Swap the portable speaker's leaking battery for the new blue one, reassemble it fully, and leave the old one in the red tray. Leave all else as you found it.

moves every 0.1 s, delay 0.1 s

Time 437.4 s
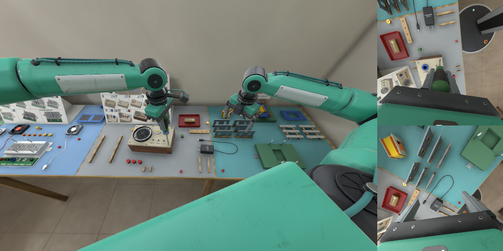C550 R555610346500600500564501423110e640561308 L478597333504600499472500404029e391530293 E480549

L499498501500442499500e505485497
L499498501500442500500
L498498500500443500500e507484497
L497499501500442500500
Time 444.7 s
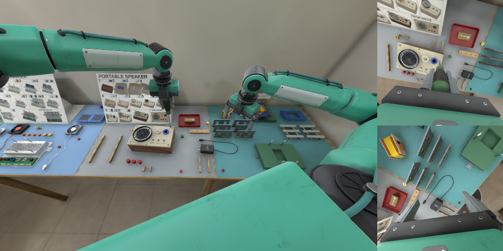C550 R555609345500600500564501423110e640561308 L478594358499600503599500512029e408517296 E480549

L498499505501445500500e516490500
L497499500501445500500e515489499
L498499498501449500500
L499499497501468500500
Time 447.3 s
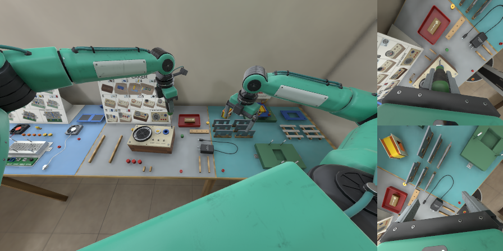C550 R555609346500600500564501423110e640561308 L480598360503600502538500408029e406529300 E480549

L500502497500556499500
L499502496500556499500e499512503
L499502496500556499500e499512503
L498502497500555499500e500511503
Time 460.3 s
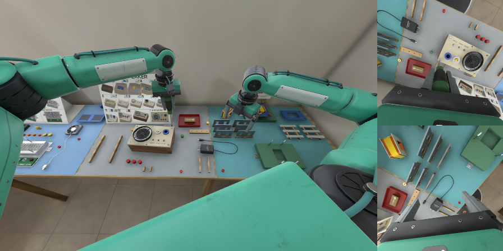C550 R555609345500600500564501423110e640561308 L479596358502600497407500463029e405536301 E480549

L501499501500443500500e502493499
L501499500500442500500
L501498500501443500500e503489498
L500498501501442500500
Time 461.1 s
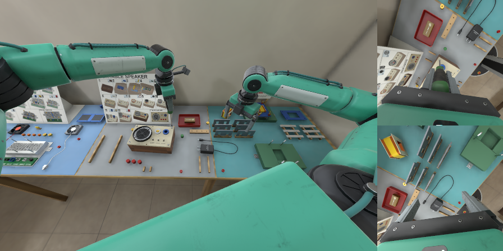C550 R555609345500600500564501423110e640561308 L480596360503600502549500413029e407526299 E480549

L498498500501442500500e508486498
L497499500501443500500e509485497
L497499500500442499500
L497499499500442499500e511487498
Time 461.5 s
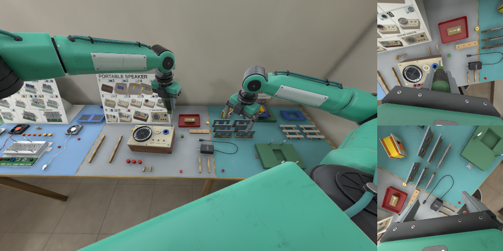C550 R555609345500600500564501423110e640561308 L479596361501600504596500471029e409521298 E480549

L496498498500442500500
L497498498501443500500e514484497
L498499497501443500500
L497499497500443500500e515487498
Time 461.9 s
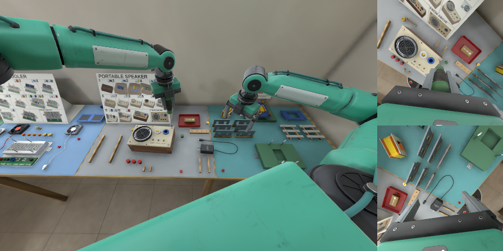C550 R555609345500600500564501423110e640561308 L478596361498600503585500553029e414514297 E480549

L497500497500442500500
L498500497500446500500e516489498
L499500497500466500500
hold
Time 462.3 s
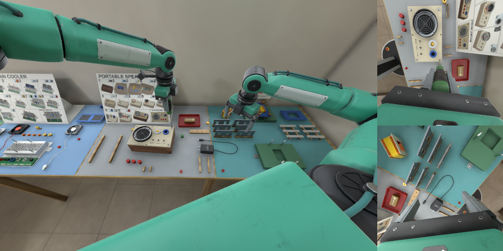C550 R555609345500600500564501423110e640561308 L478597360497600501521500598029e420508295 E480549

hold
hold
L499500498
L499502498
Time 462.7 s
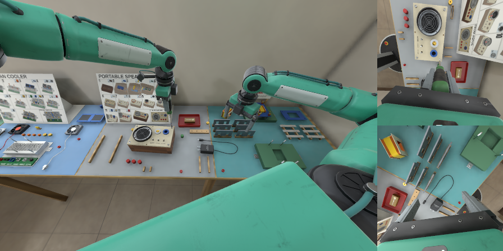C550 R555609345500600500564501423110e640561308 L478597360497600500517500599029e421507295 E480549

L499505498501499500500
L499507499501503500500
L499504500500524500500
L500502500499546500500e490516506
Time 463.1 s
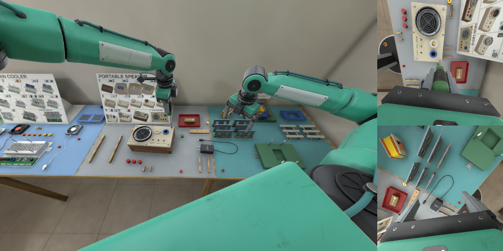C550 R555609346500600500564501423110e640561308 L478599360496600501522500598029e420508295 E480549

L500502501499557500500
L501502500500559500500e487519506
L501502500500558500500
L502502500500558500500e489519506
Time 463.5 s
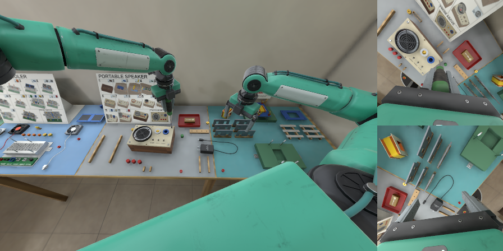C550 R555609346500600500564501423110e640561308 L478599361498600504586500551029e415514297 E480549

L502502500499559500500
L502502499499559500500e491519505
L502502498500559499500
L501502497500559499500e492518504
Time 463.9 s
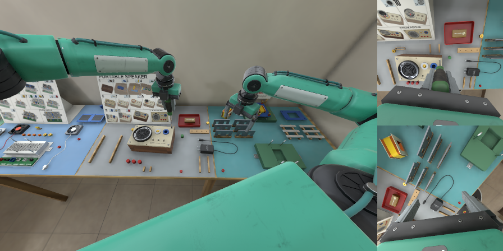C550 R555609346500600500564501423110e640561308 L479599361501600504594501467029e410521299 E480549

L501502497500558499500
L501502497500558500500e495518504
L501502497500559500500
L500502497500558500500e497516504
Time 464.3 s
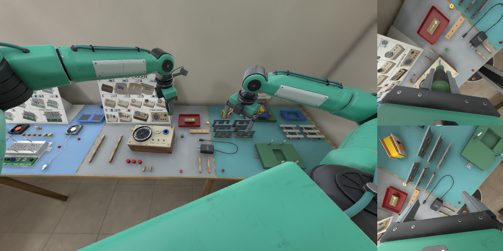C550 R555609346500600500564501423110e640561308 L480599360503600502536500407029e407527300 E480549

L499502497500558499500
L499502496500559499500e498513503
L499502497500559500500e500512503
L499502497500559500500
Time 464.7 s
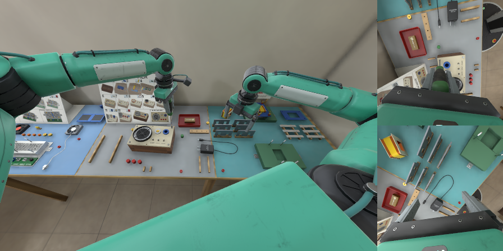C550 R555609346500600500564501423110e640561308 L480599359503600499453500412029e405533301 E480549

L498502498499559500500e501513503
L497502498499558499500
L497502498500559499500e500510502
L497501498500555499500
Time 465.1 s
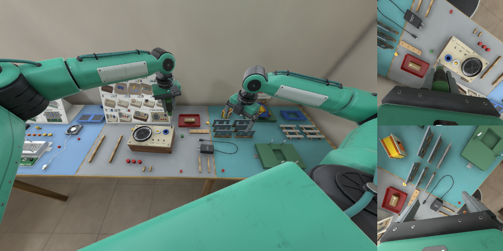C550 R555609346500600500564501423110e640561308 L479599359500600496402500479029e405537302 E480549

L498496499500533499500
L499491499500507500500
L501490498500477500500e502492499
L502494498501455500500e502491499
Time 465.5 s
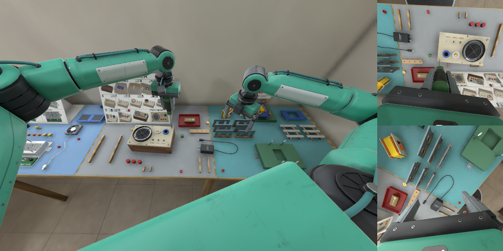C550 R555609345500600500564501423110e640561308 L479597358499600496401500511029e405538302 E480549

L502498499501445500500e501494499
L501499500500443499500e501494499
L501499500500442499500
L501498500500443500500e504490499
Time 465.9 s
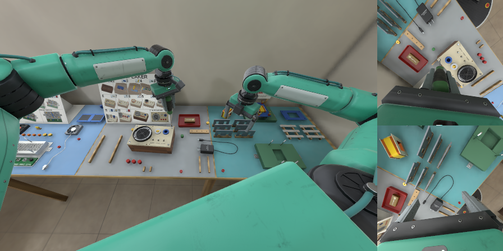C550 R555609345500600500564501423110e640561308 L479597359503600497424500436029e405535301 E480549

L501499500500443500500
L501498501501442500500e504488498
L499499501500443500500
L499498501500443500500e506487498
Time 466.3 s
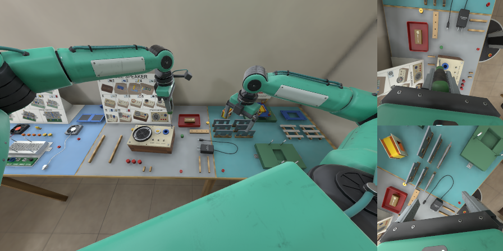C550 R555609345500600500564501423110e640561308 L480596360504600500499500400029e405530300 E480549

L499499501500442500500
L498498501501442500500e508486498
L497499500501442500500
L497498500500442500500e509485497
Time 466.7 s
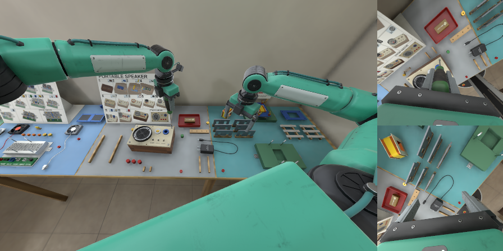C550 R555609345500600500564501423110e640561308 L480596361503600503575500434029e408524299 E480549

L497499499500442500500
L497498499500443500500e512485498
L497499498501443500500
L497499498501443500500e513486497
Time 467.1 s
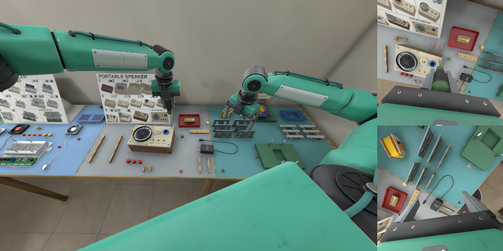C550 R555609345500600500564501423110e640561308 L479597361499600504599500513029e412517297 E480549

L497500497500442500500
L497499497500442499500e515486497
L498499496501442500500
L498499496501446500500e516487497
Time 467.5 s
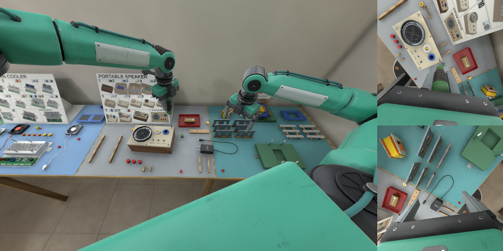C550 R555609345500600500564501423110e640561308 L478597360497600502544500590029e419509295 E480549

L499499497500467500500
L499499499500488500500
hold
hold
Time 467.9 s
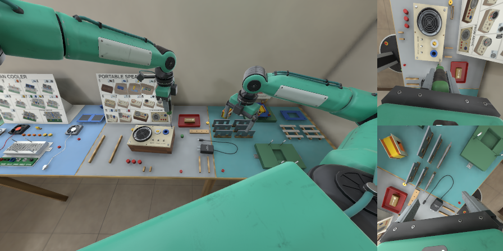C550 R555609345500600500564501423110e640561308 L477597360496600501516500599029e421507295 E480549

L499500498
L500501499
L500505499
L500507499500503500500
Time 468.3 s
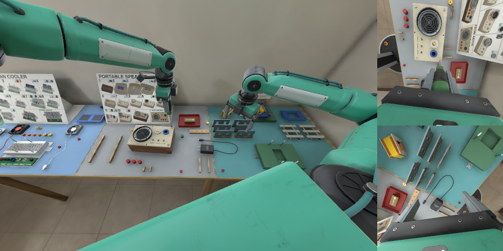C550 R555609345500600500564501423110e640561308 L477598360496600501516500599029e421507295 E480549

L500505499500523500500
L500502500500546500500e489515505
L500502501500557499500
L500502501499558499500e486519506
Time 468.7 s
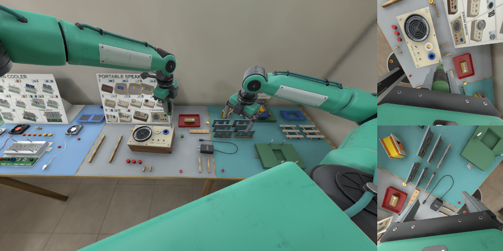C550 R555609346500600500564501423110e640561308 L478599361496600503558500582029e419510296 E480549

L501502501500558499500
L502502500500558500500e488520506
L502502499500559500500e490519505
L502502499500558499500
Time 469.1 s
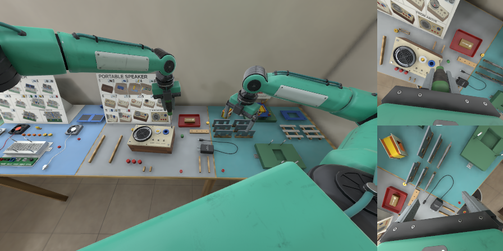C550 R555609346500600500564501423110e640561308 L479599361499600504599500510029e413517298 E480549

L502502498500559499500e490520505
L501502498500558499500
L501502497500559499500e493517504
L501502497500559500500
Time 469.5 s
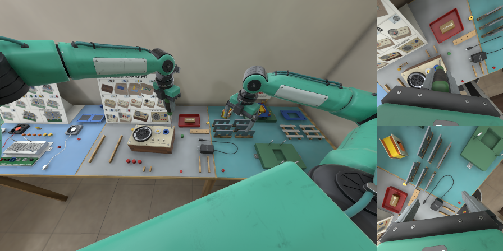C550 R555609346500600500564501423110e640561308 L480599361503600502564500423029e408525300 E480549

L501502497500558500500e496517504
L500502497500558499500
L499502497500558499500e496516503
L499502497500559499500
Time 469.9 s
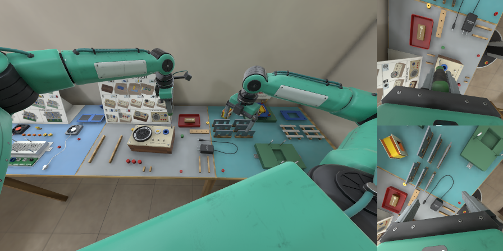C550 R555609346500600500564501423110e640561308 L480599360503600499494500400029e406530301 E480549

L498502497500559499500e499513503
L498502497501558499500
L497502497501559499500e499512503
L497502498500559499500
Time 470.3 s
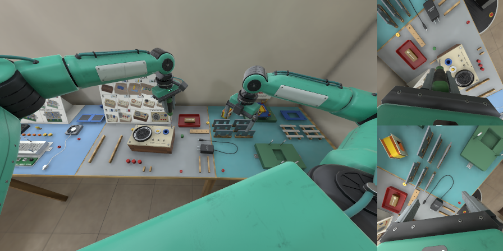C550 R555609346500600500564501423110e640561308 L479599359502600497420500440029e405535302 E480549

L497502499500559500500e501509502
L497501499500554500500
L498496499501533499500
L499491499501508499500
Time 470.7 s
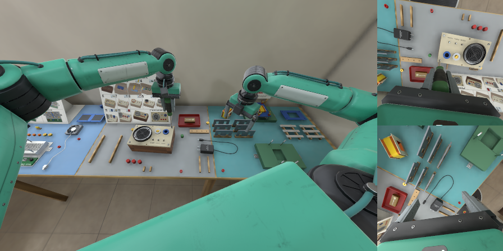C550 R555609346500600500564501423110e640561308 L478599359499600496401500515029e405538302 E480549

L500490499501477499500e501493499
L502494498500454500500e502493499
L502498499500445500500e503493500
L502499500501443500500
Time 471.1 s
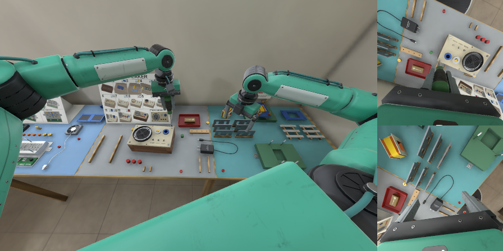C550 R555609345500600500564501423110e640561308 L479597359501600496404500473029e405536301 E480549

L501499500501442500500e503491499
L501499500500443500500
L501498501500444500500e505490499
L500499501500443500500
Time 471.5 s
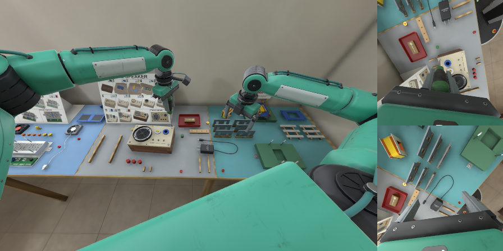C550 R555609345500600500564501423110e640561308 L480596359503600499457500410029e405532301 E480549

L499499501501442499500e504488498
L498499500501443500500
L498498500500443500500e507487498
L499498501500442499500
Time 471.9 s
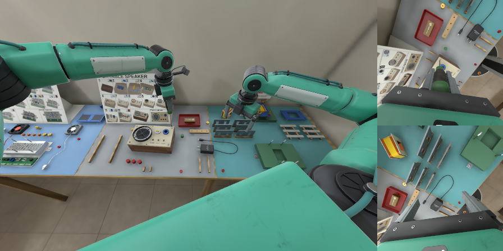C550 R555609345500600500564501423110e640561308 L480597360503600502550500413029e407525299 E480549

L498498501500443499500e509486498
L497499500500443500500
L497498499500442500500e511485498
L497499498500442500500
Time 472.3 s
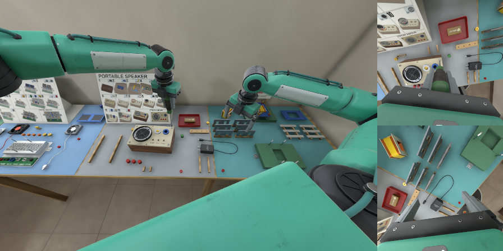C550 R555609345500600500564501423110e640561308 L479597361501600503596500471029e410520298 E480549

L496498499501443500500e513485497
L497499498501443500500e515485497
L498499497500443500500
L497500497500443500500e516487498
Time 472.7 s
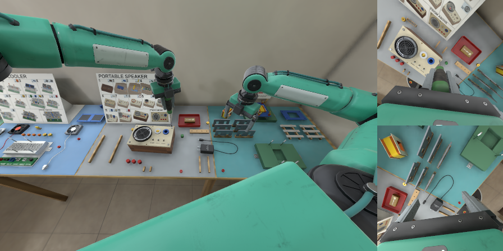C550 R555609345500600500564501423110e640561308 L478597361498600503584500554029e415513296 E480549

L497500496500442500500
L498499496501446500500
L499499497501466500500
L499499498500488500500
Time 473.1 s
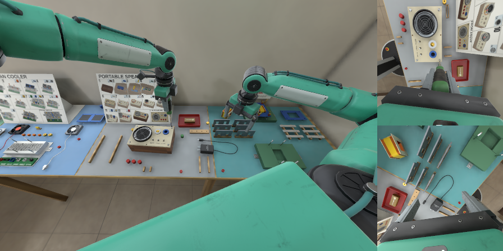C550 R555609345500600500564501423110e640561308 L477597360496600501521500598029e420507295 E480549

hold
hold
L500500498
L500502498
L499505498
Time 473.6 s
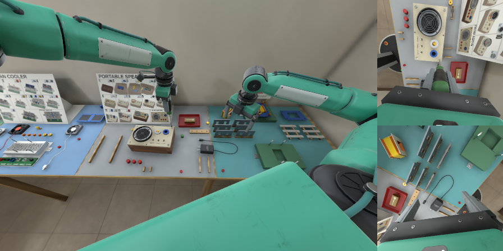C550 R555609345500600500564501423110e640561308 L477598360496600501516500599029e421507295 E480549

L499507498500504500500
L500504499500524500500
L500502500500545500500
L500502501499555500500e486519506
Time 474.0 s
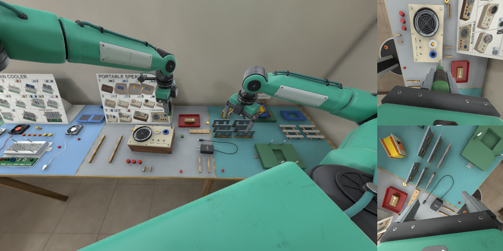C550 R555609346500600500564501423110e640561308 L477599360496600502531500595029e420509296 E480549

L501502501499558500500
L501502500499558500500e489519506
L502502500500559500500
L502502499500559499500e488520505
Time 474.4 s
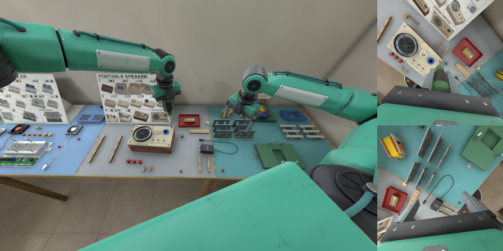C550 R555609346500600500564501423110e640561308 L478599361498600504591500541029e414516297 E480549

L502502499500559499500
L502502498500558500500e491519505
L502502498500559500500e493519505
L501502497500558499500e493518504
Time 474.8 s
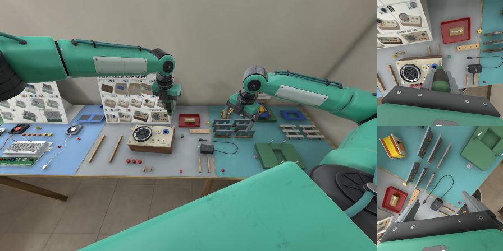C550 R555609346500600500564501423110e640561308 L479599361501600504590501457029e409523299 E480549

L501502497500559499500
L501502496500559500500e495518504
L500502497500558500500e498515504
L499502497499559499500
